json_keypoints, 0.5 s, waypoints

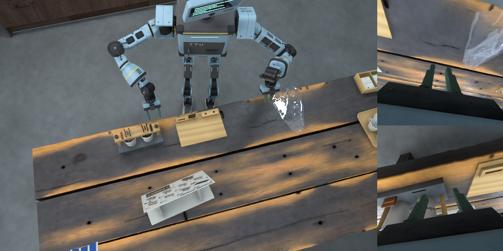R 500 -322 853, 50 15 -86, -28 96 0, 61. L 447 406 1003, 33 9 -94, -26 97 0, 26. Base. Camera 1390 -88 2741, -40 0 -92, -1 100 0
{"right": {"points": [440.4, -339.4, 955.9, 511.3, -360.9, 853.2, 489.0, -282.9, 853.4]}, "left": {"points": [407.7, 394.8, 1116.1, 441.1, 427.6, 1003.2, 453.1, 383.6, 1003.2]}, "base": [0.0, 0.0, 0.000]}

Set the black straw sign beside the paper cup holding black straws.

{"right": {"points": [392.8, -148.3, 956.4, 463.3, -170.8, 853.6, 442.0, -92.6, 853.9]}, "left": {"points": [407.8, 394.9, 1116.1, 441.2, 427.7, 1003.2, 453.1, 383.6, 1003.2]}}
